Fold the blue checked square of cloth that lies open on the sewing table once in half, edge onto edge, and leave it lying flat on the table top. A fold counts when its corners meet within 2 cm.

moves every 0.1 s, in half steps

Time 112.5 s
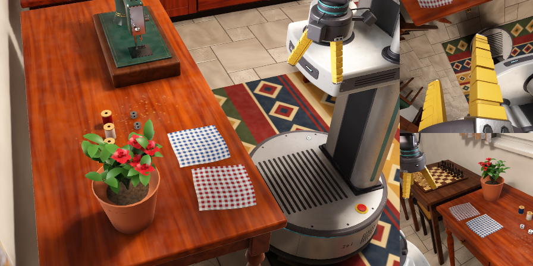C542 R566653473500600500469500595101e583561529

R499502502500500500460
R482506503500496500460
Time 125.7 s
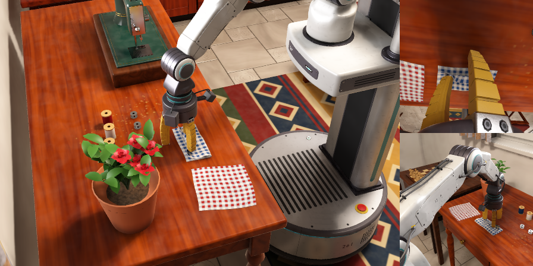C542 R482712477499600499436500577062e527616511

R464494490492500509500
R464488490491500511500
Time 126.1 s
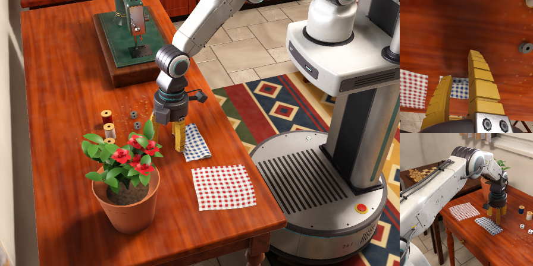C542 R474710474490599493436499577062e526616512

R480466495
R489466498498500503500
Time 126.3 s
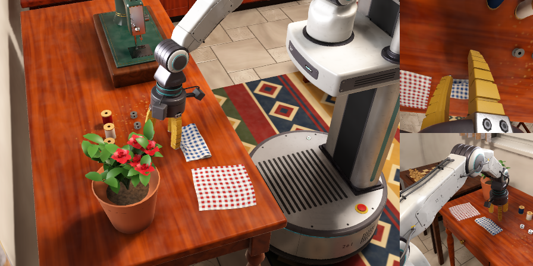C542 R471706474487599491436499577062e526614513

R496478500
hold
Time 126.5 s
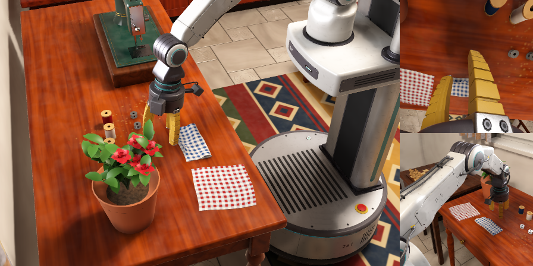C542 R471703473487599491436498577062e527612513

hold
R512476507501500498500
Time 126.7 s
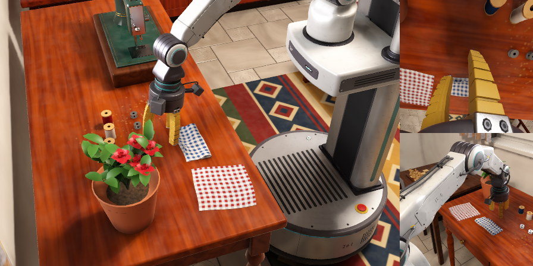C542 R471703473487599491436498577062e527613513

R528448512503500495500
R548434517504500493500
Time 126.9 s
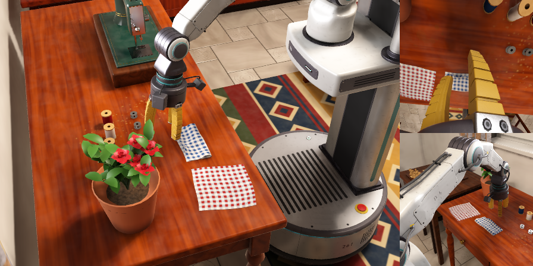C542 R473697474488599492436499577062e529607514

R565438524506500490500
R579444528508500486500
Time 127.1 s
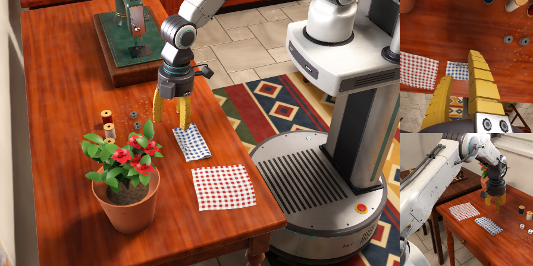C542 R480690477491599494436499577062e532599515

R582456530510500487500
R571472525509500489500
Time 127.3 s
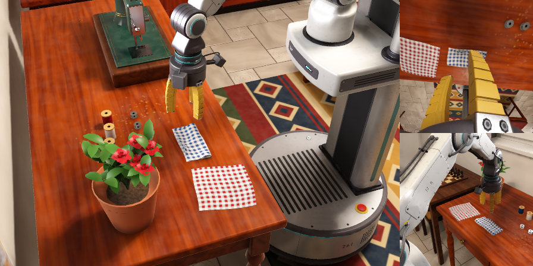C542 R489685480496600497436500577062e537592517

R553484520508500491500
R529494510
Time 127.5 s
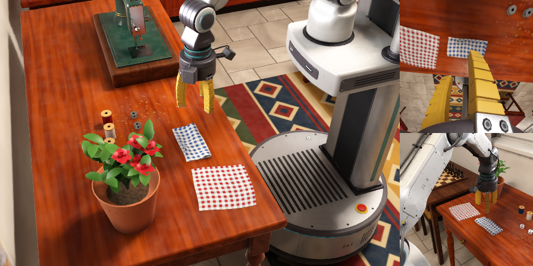C542 R494683481498600499436500577062e540588517

R509498505
R501502503501500498500
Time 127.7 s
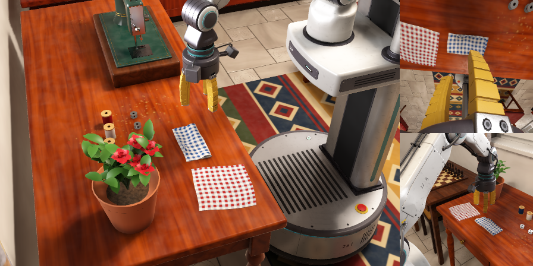C542 R496683482500600500436500577062e540588518

hold
hold
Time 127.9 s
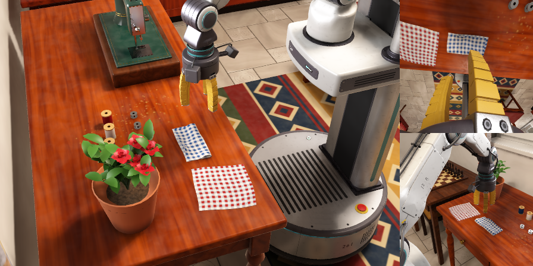C542 R496683482500600500436500577062e540588517

hold
hold
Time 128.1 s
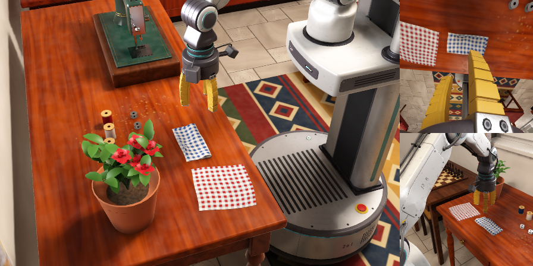C542 R496683482500600500436500577062e540588517

hold
hold
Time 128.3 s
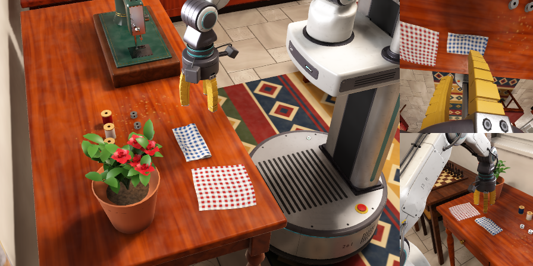C542 R496683482500600500436500576062e540588517

hold
hold
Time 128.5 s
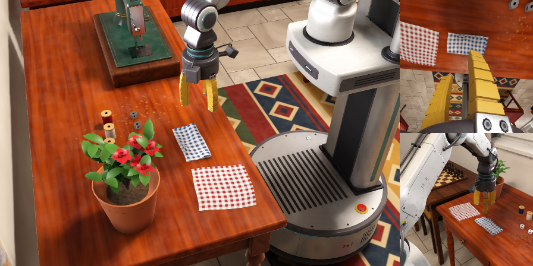C542 R496683482500600500436500576062e540588517

done
